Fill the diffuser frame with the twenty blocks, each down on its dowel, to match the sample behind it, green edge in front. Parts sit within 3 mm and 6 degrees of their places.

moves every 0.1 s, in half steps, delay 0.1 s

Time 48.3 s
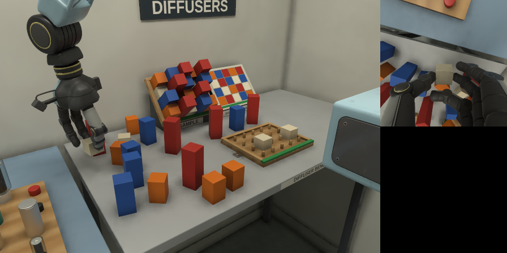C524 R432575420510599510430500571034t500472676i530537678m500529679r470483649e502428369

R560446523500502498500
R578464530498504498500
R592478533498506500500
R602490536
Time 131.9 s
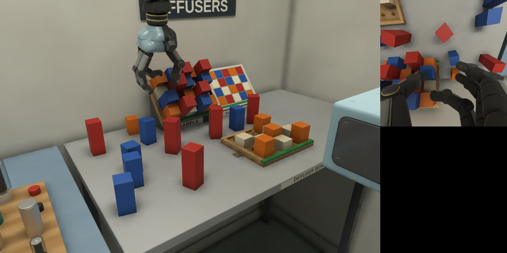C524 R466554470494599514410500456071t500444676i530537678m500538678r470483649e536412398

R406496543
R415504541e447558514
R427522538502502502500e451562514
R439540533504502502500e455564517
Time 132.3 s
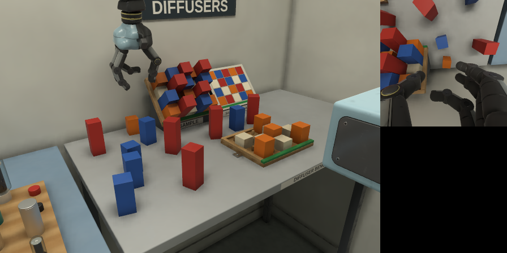C524 R447556480493599515409500458071t500444676i530537678m500538678r470483649e525425401

R452560524504502502500e460564521
R465574517
R483588509
R498596502
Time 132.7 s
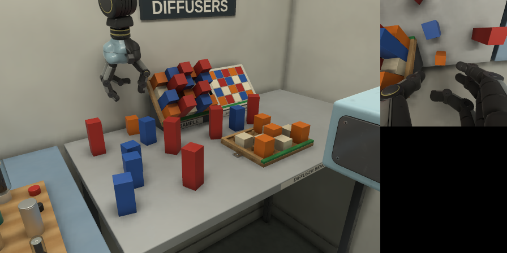C524 R441569483493599516409500458071t500444676i530537678m500538678r470483649e518438406

R504590500
R504576500
R500558500
R500544500
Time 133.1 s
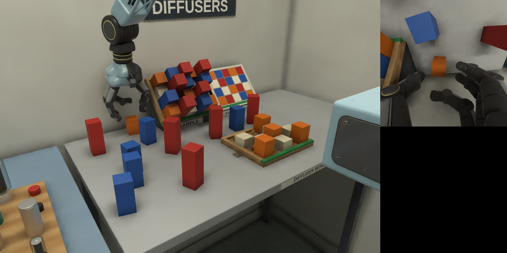C524 R441585483493598516409500458071t500444676i530537678m500538678r470483649e514447409

R500532500
R502524502
R500512502
R500504500
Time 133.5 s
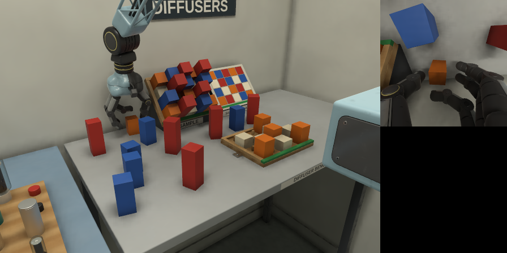C524 R441590483493598516409500458071t500444676i530537678m500538678r470483649e513451410

hold
hold
Rm500491500
Rm500493501
Rm500493501
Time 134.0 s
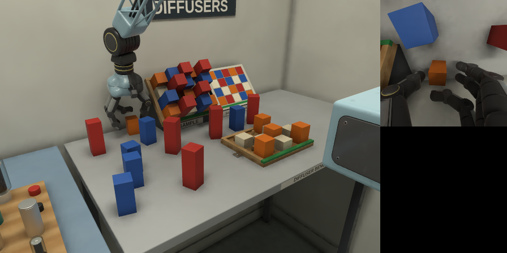C524 R441590483493598516409500458067t500444676i530537678m500534678r470483649e513451410

Rm500492501
Rm500491500
Rm500491499
Rm500492499
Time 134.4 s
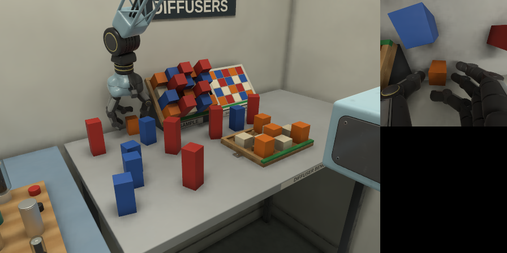C524 R441590483493598516409500458057t500444676i530537678m500525679r470483649e513451410

Rm500495499
hold
hold
Rt500511500m500493500
hold
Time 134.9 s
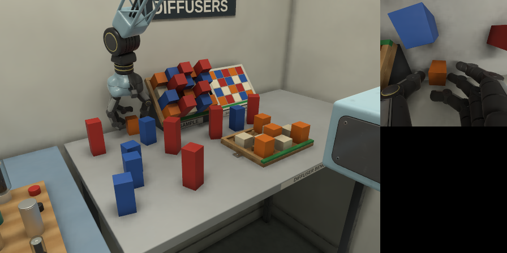C524 R441590483493598516409500458049t500445676i530537678m500518678r470483649e513451410

Rm500493500
hold
Rt500505499m500495499
Rt500507499m500493499
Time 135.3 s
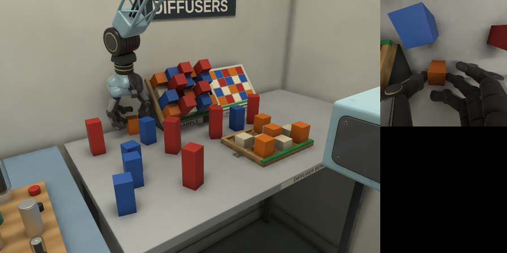C524 R441590483493598516409500458037t500453676i530537678m500513679r470483649e513451410

Rt500509498m500491498
Rt500510498m500489496
Rt500511498m500488495
Rt500511499
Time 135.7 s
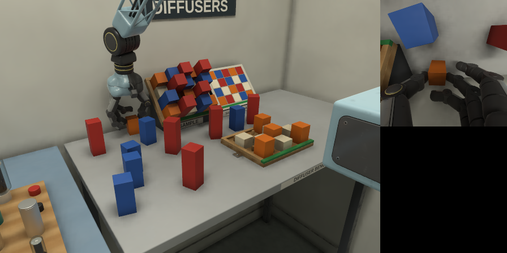C524 R441590483492598516409500458034t500455676i530537678m500513680r470483649e513451410

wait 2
R500490500
R498480498
R498464500
R498452500
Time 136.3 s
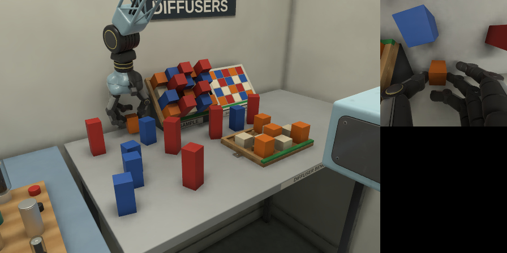C524 R441587483492598516409500458034t500456676i530537678m500514680r470483649e514448409

R500434500
R502422498
R509416493
R517420487498498500500
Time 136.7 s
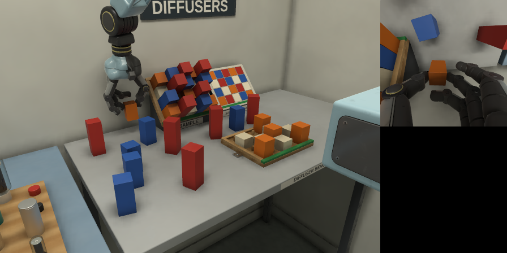C524 R441572482492598517409500458034t500456676i530537678m500514680r470483649e518439406

R530432476
R541446465500496500500
R552464448500496500500
R561476439498496502500e537430465
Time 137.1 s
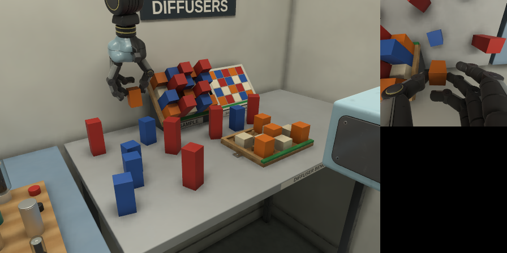C524 R449561475491598516410499456034t500456676i530537678m500514680r470483649e525424401

R572488431498496502500e541432465
R580494430498496500500
R586496432498496500500
R589496439498494500500
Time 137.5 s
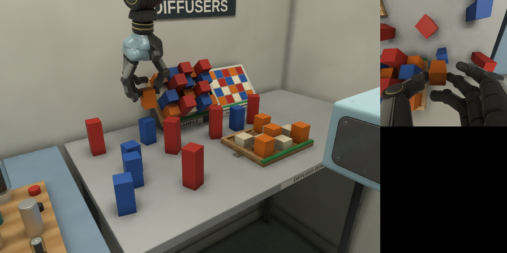C524 R464559461489598515412498453034t500456676i530537678m500514680r470483649e534411394

R596496447498494500500
R602496458498494502500
R605498470496494502500
R608498484
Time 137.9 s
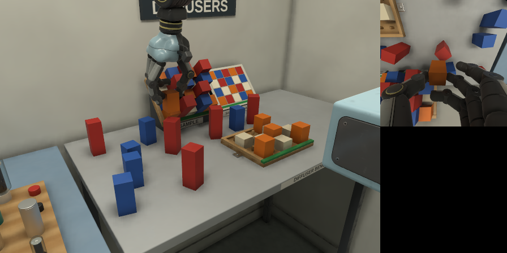C524 R485558452487598514414496449034t500456676i530537678m500514680r470483649e547401392

R607498494498496500500
R606498504498494500500
R606500510498494502500
R603500518498496502500
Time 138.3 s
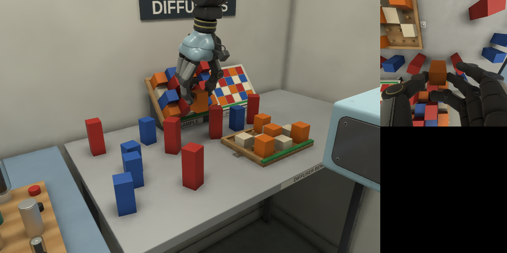C524 R506558452486598513416495446034t500456676i530537678m500514680r470483649e562395394

R597500516498496500500
R589502513498496500500
R575514510
R560528509
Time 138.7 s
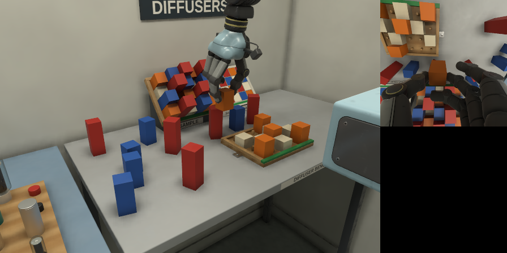C524 R525559455485598512417494444034t500456676i530537678m500514680r470483649e575394398

R538544505498498500500
R524558502
R512562499
R504558498
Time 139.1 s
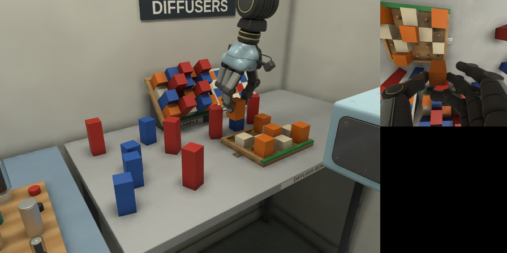C524 R531570456485598511418493444034t500456676i530537678m500514680r470483649e576400406

R496544498
R496530500
hold
R500504498
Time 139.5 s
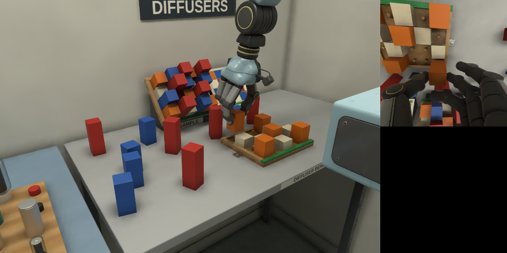C524 R530577456485598511418494444034t500456676i530537678m500514680r470483649e573404411

R500500498502500500500
hold
hold
R500500502
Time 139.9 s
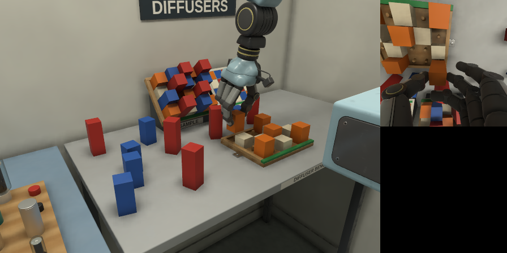C524 R530577455485598512418494444034t500456676i530537678m500514680r470483649e572404410

R500502502502500498500
R498504502
R498504500
R502508502
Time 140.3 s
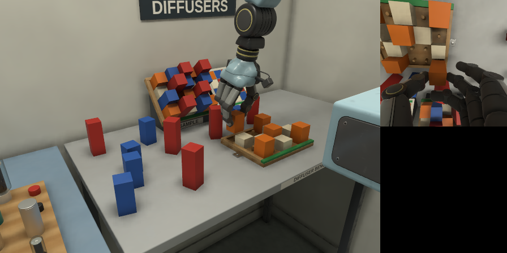C524 R530577456486598513418495444034t500456676i530537678m500514680r470483649e571404410

R504514502
R502520500
R500522500
R500522500
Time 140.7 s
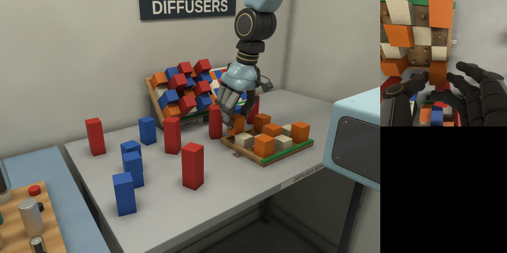C524 R530581456486598513418495444034t500456676i530537678m500514680r470483649e569407412

R502522500
R500522500
R500522500
R500518500
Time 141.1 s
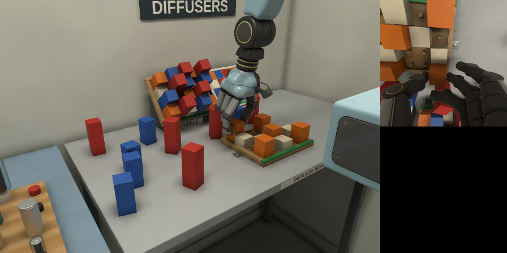C524 R530586456486598512418495444034t500456676i530537678m500514680r470483649e567410415

R500512500
hold
hold
hold
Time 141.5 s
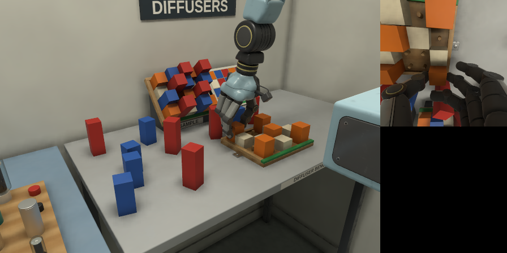C524 R530587456486598513418495444034t500456676i530537678m500514680r470483649e567411416

Rt500493500m500506499
Rt500489500
Rt500486499m500506499
Rt500494500m500507500
Rt500502500m500508500
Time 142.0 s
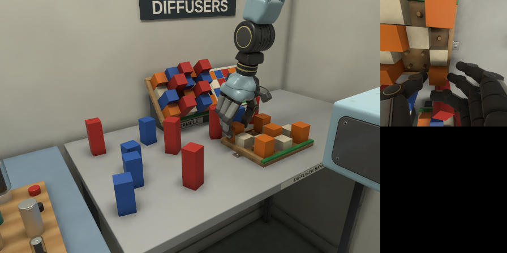C524 R530587456486598513418495444050t500446676i530537678m500520678r470483649e567411416

Rt500506500m500508500
Rm500508500
Rm500508500
Rm500508500
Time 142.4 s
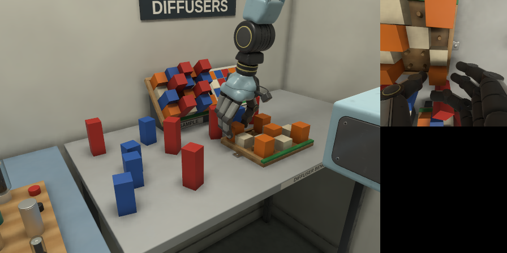C524 R530587456486598513418495444056t500450676i530537678m500529679r470483649e567411416

Rm500508499
hold
Rm500503500
R500498500
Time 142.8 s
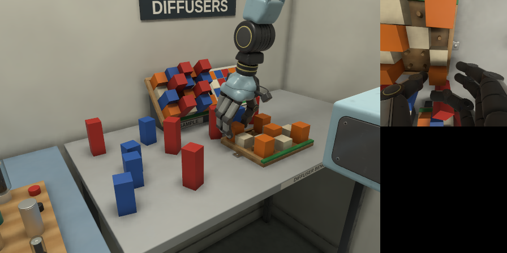C524 R530587456486598513418495444064t500450675i530537678m500538678r470483649e567411416

R500490500
R500480498
R500466498
R498458496500502500500
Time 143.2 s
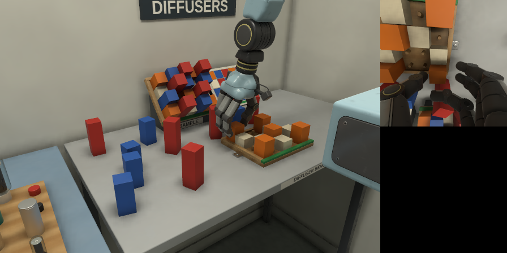C524 R530585456485598513418495444064t500450675i530537678m500538678r470483649e568408414

R491458491498502500500
R479464482498502500500
R466476471498502500500e469480463
R453486460498504498500e451486460
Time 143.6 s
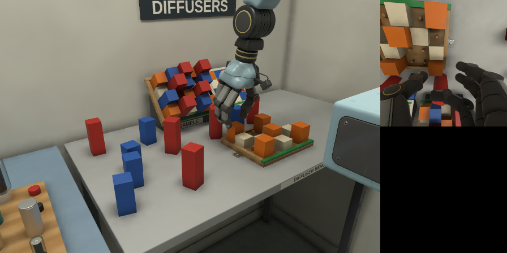C524 R528577453486598512417495445064t500450675i530537678m500538678r470483649e567403407

R440494451498504498500e437494461
R430498448498506498500e431496459
R422500442498506498500
R417500437498506498500
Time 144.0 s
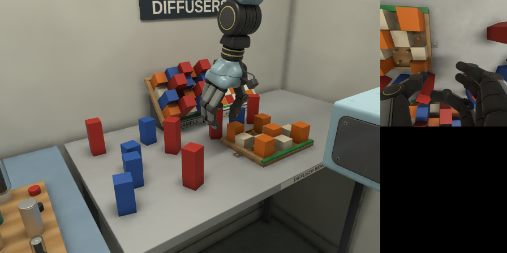C524 R515576443487598511415495448064t500451675i530537678m500538678r470483649e554402399

R417500435498508498500
R421500434496508496500
R421498430496508496500
R424498426496508498500
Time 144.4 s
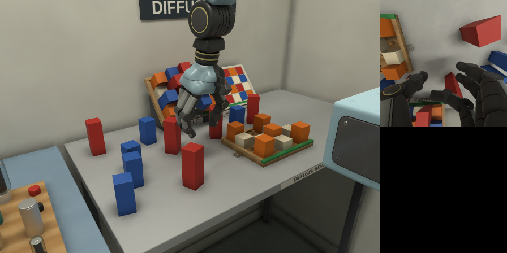C524 R498576430490599510412496453064t500451675i530537678m500538678r470483649e539402387

R426496422498508498500
R430498418498508498500
R432498416498508498500
R436500417496508498500
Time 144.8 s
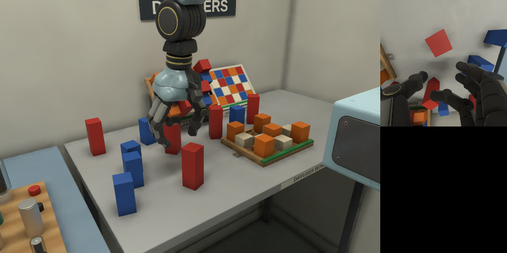C524 R483575414492599509409496458064t500451675i530537678m500538678r470483649e528403373

R440500419496508498500
R442500417496506498500e459508431
R444500415498506498500e461508429
R448498418498506498500e469508435
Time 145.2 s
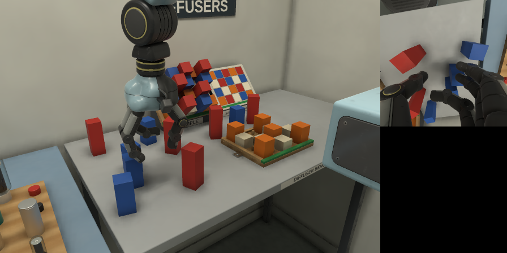C524 R471575397494600507407497463064t500451675i530537678m500538678r470483649e520404359

R451498430498504498500
R454500442498504500500
R465510455
R476520470500502500500
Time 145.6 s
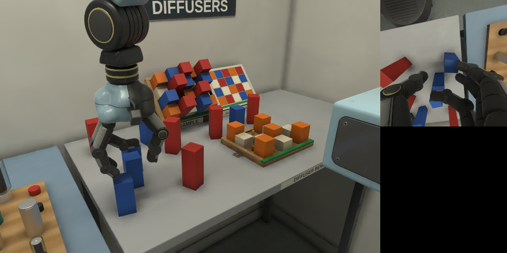C524 R461575383496600506406498467064t500451675i530537678m500538678r470483649e515406350

R489530485
R496532494
R500530500
R502524500
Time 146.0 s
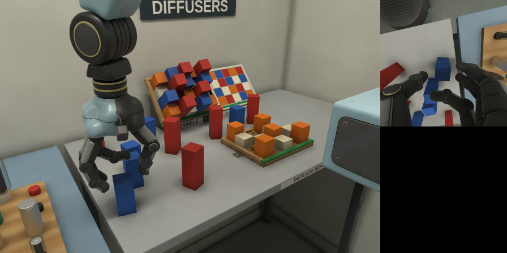C524 R459581380496600506406499467064t500451675i530537678m500538678r470483649e510411349

R502514500
hold
hold
hold
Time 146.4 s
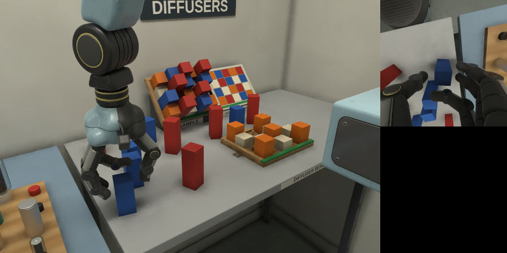C524 R459584380496600506406498467064t500451675i530537678m500538678r470483649e509412350

Rt500516500m500492500
hold
Rt500514500m500492500
Rm500491500
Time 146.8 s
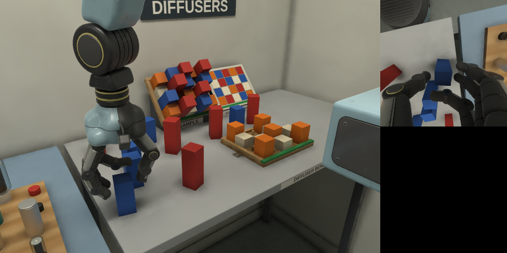C524 R459584380496600506406498467046t500462676i530537678m500532678r470483649e509412350

Rm500492500
hold
Rt500502500m500491499
Rt500503500m500489498
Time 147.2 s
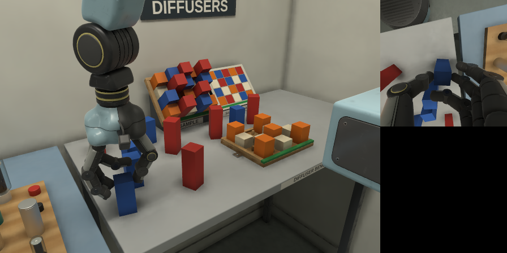C524 R459584380496600506406498467036t500465676i530537678m500525679r470483649e509412350

R500500500t500505500m500489497
Rt500507500m500488496
Rt500509499m500488496
Rt500511498
R500500500
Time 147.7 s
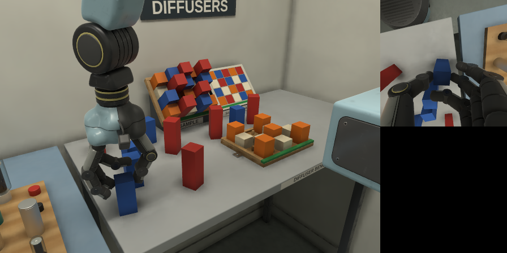C524 R459584380496600506406498467035t500466677i530537678m500524679r470483649e509412350

R500492500
R500480500
R502464500
R502450500
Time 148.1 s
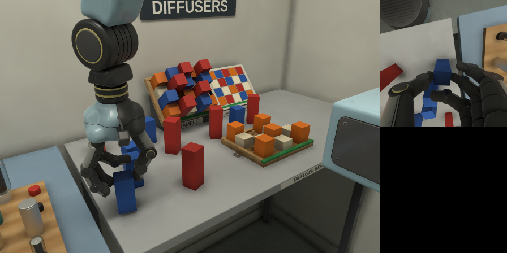C524 R459580380496600506406498467035t500467677i530537678m500525679r470483649e511409349

R502434500
R504424502
R509424513498498500500
R516434525
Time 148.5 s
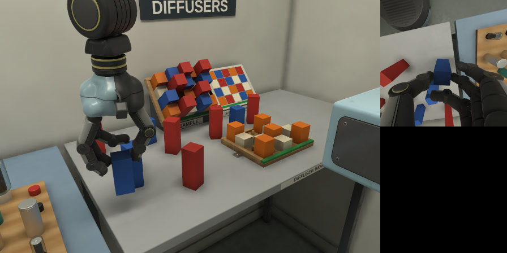C524 R460566380495600506406498466035t500467677i530537678m500525679r470483649e521400347

R525450540500496498500e541470509
R536462551500496498500e535476515
R547480566500496500500
R558494583500496500500
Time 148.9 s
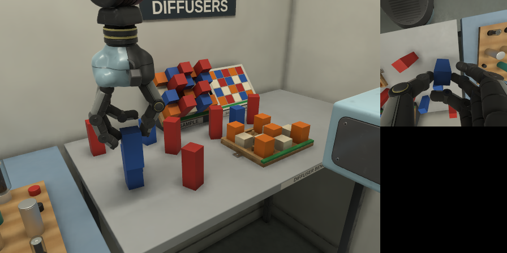C524 R467557390495600506407498464035t500467677i530537678m500525679r470483649e529395352

R565502591500494500500
R565500589500494500500
R566500585500494500500
R568502582500494500500
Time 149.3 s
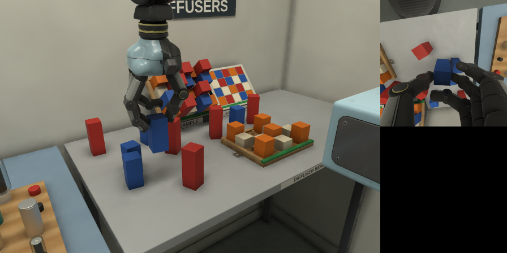C524 R480558408495600505408498460035t500467677i530537678m500525679r470483649e536394364

R568502580500494500500
R570500576500494500500e537498545
R574500574500494500500e537498543
R577502570500494500500
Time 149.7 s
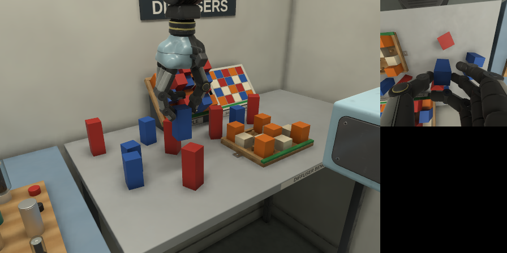C524 R494558424494600505410497456035t500467677i530537678m500525679r470483649e544393374

R581500569500494500500
R585500565500494500500
R590500561502494500500
R590504557502494500500
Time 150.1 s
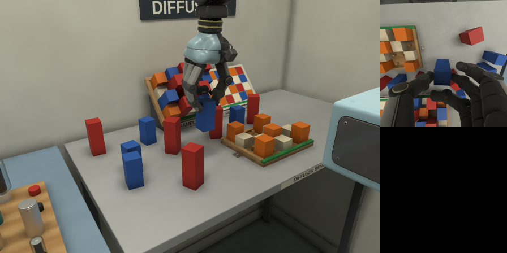C524 R514559439494600505413497451035t500467677i530537678m500525679r470483649e554393383

R590504553500494500500
R592502549500494500500
R597500548500494500500
R599500548500494500500e554500528
